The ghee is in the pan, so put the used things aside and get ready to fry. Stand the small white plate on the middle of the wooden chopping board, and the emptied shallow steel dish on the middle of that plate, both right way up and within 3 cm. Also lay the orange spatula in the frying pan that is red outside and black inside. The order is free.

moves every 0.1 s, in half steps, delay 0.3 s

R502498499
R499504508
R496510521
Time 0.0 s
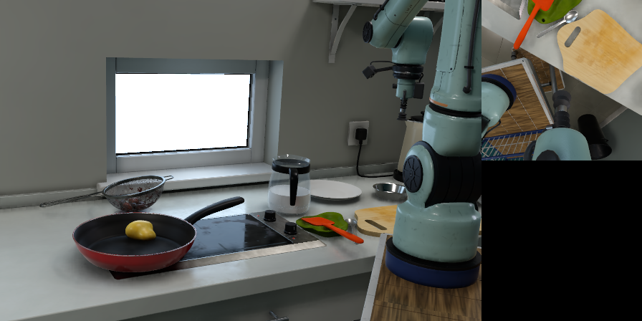C513 R596547588500600500530500595040e595455504

R490522540500506500500
R485532562500512500500
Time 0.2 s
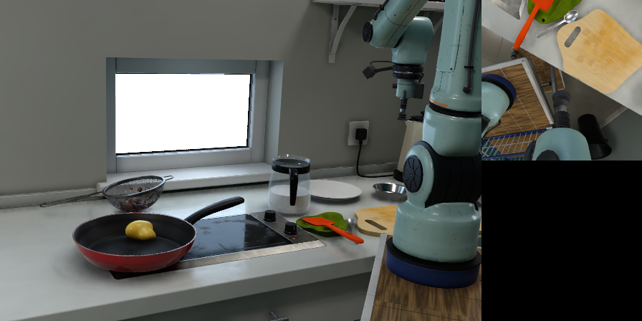C513 R596547589500600500530500595040e595455505

R481538577500518500500
R481540580501526502500
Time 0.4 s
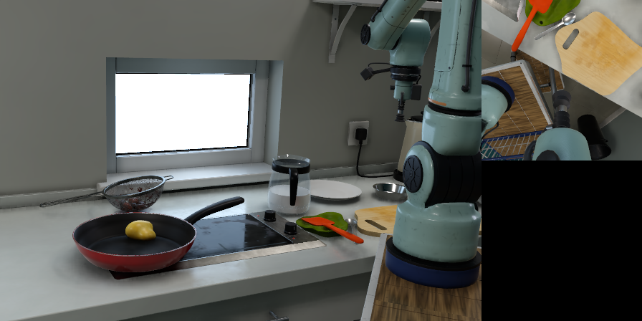C513 R595550593500600500532500595040e594455511

R481540577503532500500
R482538575502534499500
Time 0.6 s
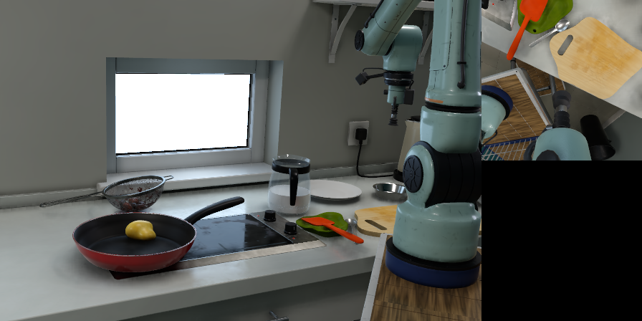C513 R593554602500600499538501592040e592456522

R482536572500534500500
R482536572501534502500
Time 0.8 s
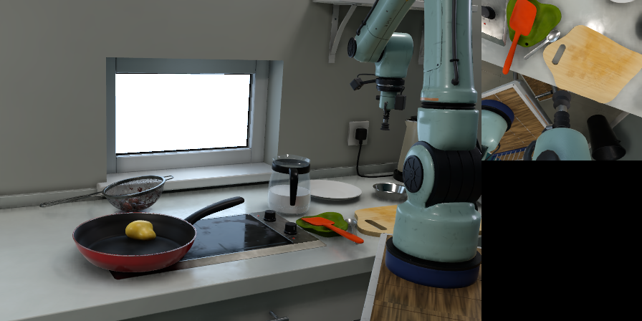C513 R591558609500600499546501589040e590457527

R483536573503534500500
R483536573502532499500
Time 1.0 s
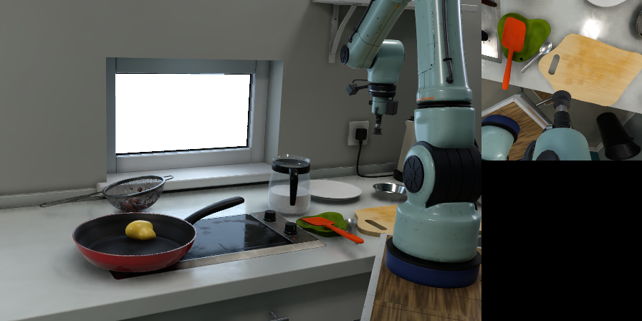C513 R589562617500600499557500582040e588460537

R480538573500532500500
R482538572501534502500
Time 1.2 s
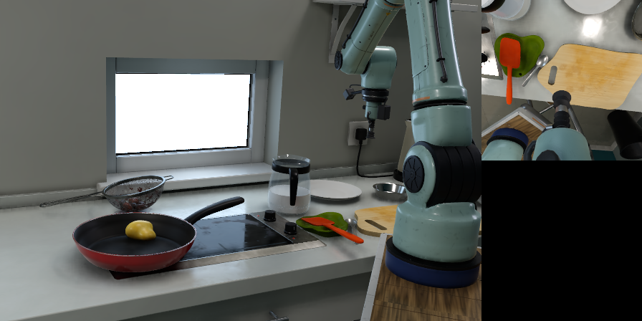C513 R587566626500600500568500574040e585463546

R483536571503534500500
R482536572503532500500
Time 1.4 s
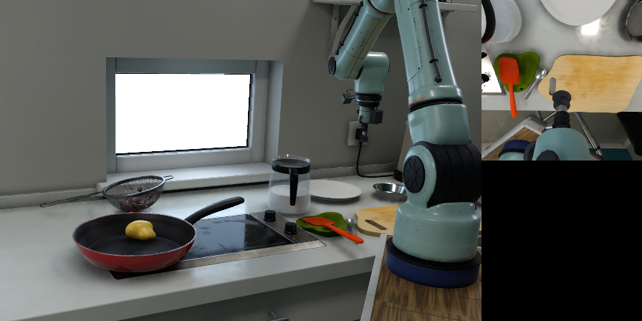C513 R584572636500600499578500562040e581470558

R480536573501532502500
R482536572500534500500
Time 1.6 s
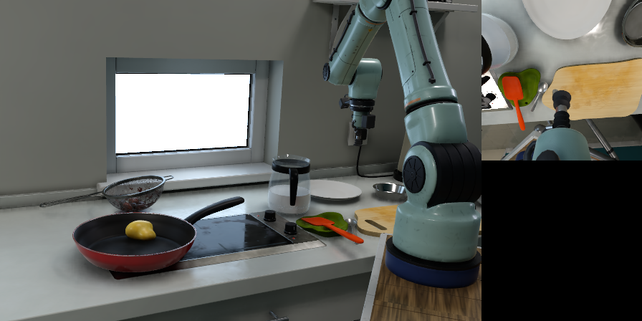C513 R583575642500600500584500554040e580472562

R483538573500534500500
R482542575503532500500
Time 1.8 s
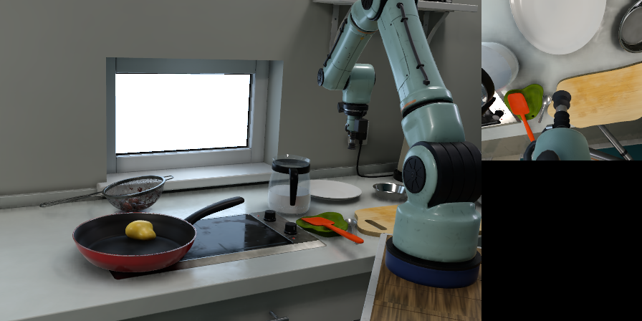C513 R580580651500600500590500543040e577478570

R483548571503526500500
R485554562500518500500
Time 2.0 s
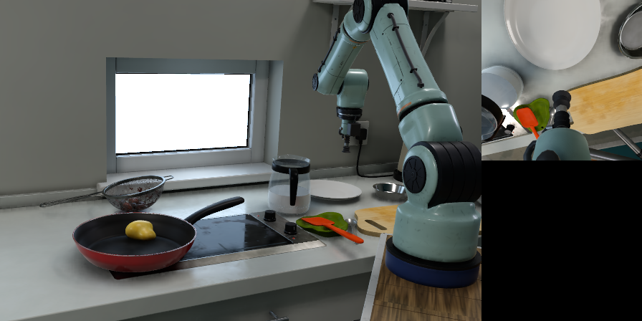C513 R578584659500600499595500531040e575485577

R490550543500512500500
R496540521
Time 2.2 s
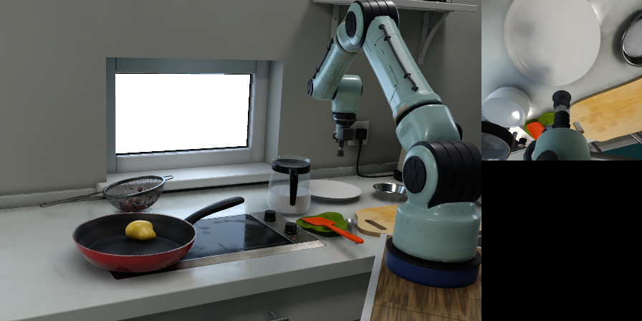C513 R575591669500600500598500518040e571497587

R499522506
R500508500
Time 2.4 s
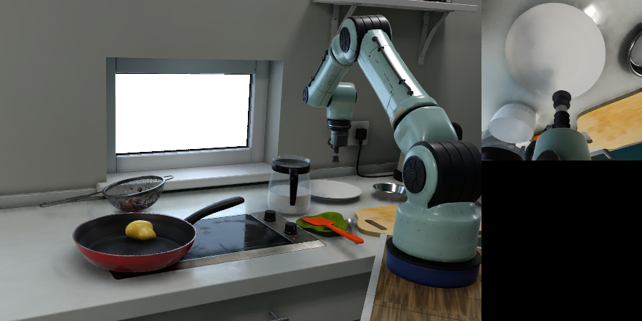C513 R574596674500600499599500514040e571501590

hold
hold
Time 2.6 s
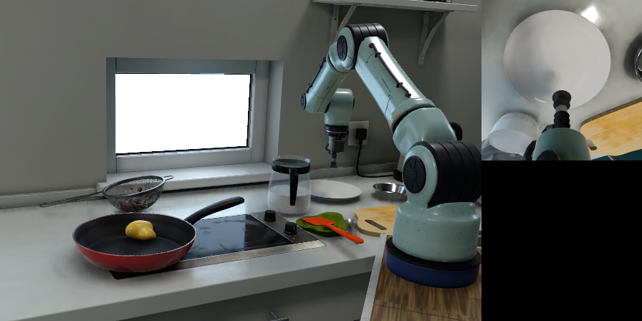C513 R574600676500600499599500512040e570506593

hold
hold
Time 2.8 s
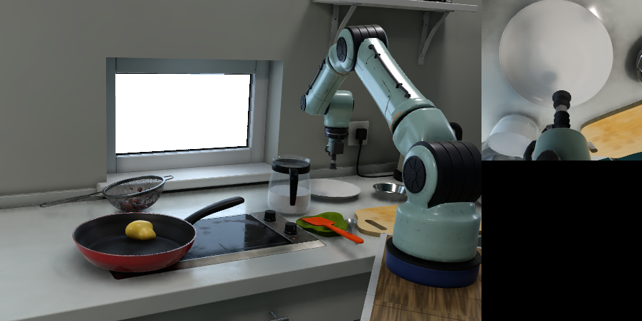C513 R574600676500600500599500512040e570507593

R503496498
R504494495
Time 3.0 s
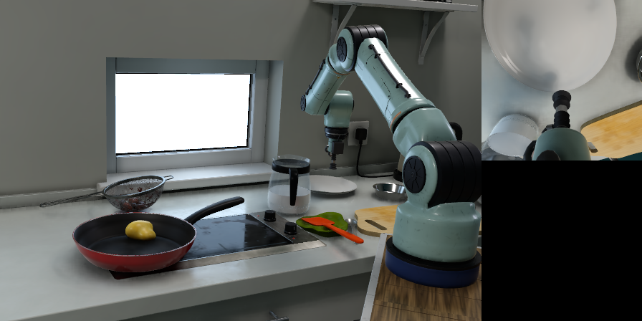C513 R574600676500600500599500513040e570507593

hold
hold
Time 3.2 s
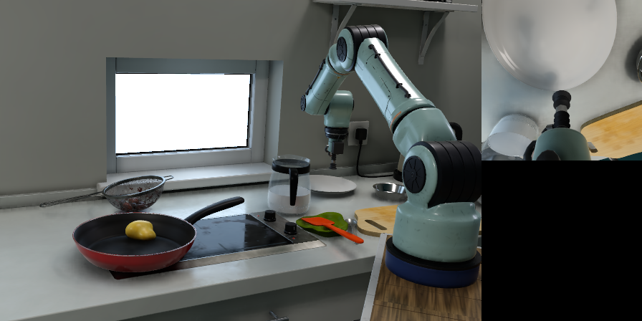C513 R574600676500600500599500513040e570507593

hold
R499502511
